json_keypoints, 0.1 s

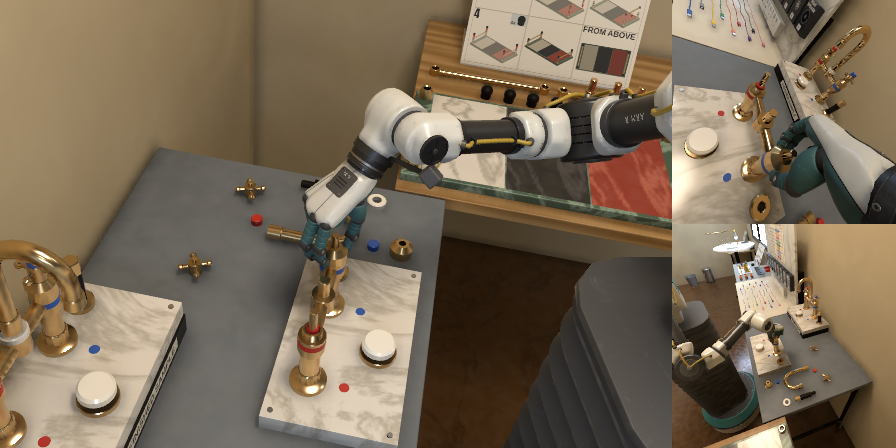R 405 -330 158, 0 0 -100, 84 54 0, 33, tips 15 21 124, 24 69 125, 6 69 125, -10 43 56, -22 42 51. Base. Camera 531 430 938, -12 -72 -69, -99 8 8
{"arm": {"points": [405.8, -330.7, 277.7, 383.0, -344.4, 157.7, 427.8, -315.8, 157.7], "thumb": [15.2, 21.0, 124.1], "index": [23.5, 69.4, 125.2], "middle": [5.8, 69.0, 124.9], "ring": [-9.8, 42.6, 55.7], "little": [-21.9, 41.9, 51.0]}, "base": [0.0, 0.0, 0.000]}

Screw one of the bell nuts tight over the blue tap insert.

{"arm": {"points": [405.0, -330.3, 277.8, 387.3, -337.9, 157.8, 422.2, -322.5, 157.7], "thumb": [18.9, 49.6, 115.2], "index": [21.2, 51.2, 119.3], "middle": [5.7, 55.8, 119.9], "ring": [-10.0, 42.1, 55.9], "little": [-21.3, 41.1, 51.3]}}
